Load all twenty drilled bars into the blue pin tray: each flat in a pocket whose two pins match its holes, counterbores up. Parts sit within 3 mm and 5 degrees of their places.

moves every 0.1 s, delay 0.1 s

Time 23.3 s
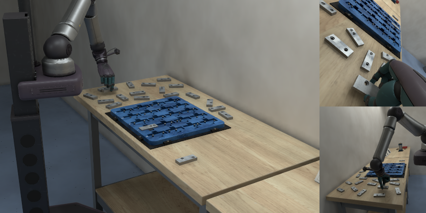C521 R435686815500600500552500414013t515526624i516565625m506544572r490541564l481533562e412562786

R544480508500464500500
R548489507500459499500
R549495504500456499500e510488486
R549497501500454499500
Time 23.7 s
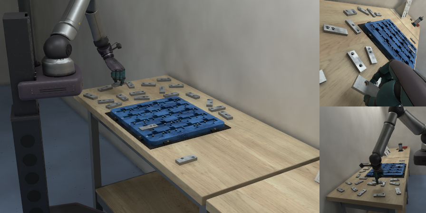C521 R449682817500600500581500441013t515526624i516565625m506544572r490541564l481533562e414557782

R546498497500453499500
R543498494500453499500
R539499490500453499500
R535499486500454500500e507488486
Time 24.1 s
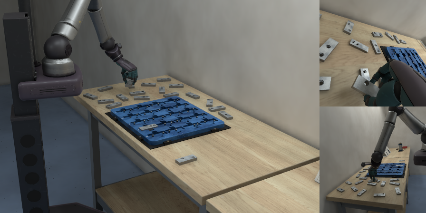C521 R463681817501600500599499486013t515526624i516565625m506544572r490541564l481533562e417553777

R529499483500457500500e506490488
R524500481500461501500e515491483
R519501479500464501500e534492472
R517501476500465501500e556493454
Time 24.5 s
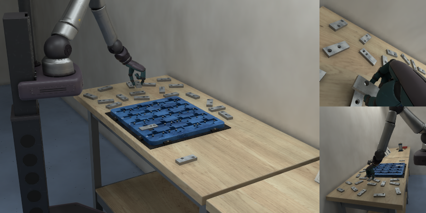C521 R472681812501600500596499529013t515526624i516565625m506544572r490541564l481533562e421550772

R516500475500464501500e568496439
R515499474500464501500e569499430
R514498473501464500500e564503424
R512498471501465500500e561509416
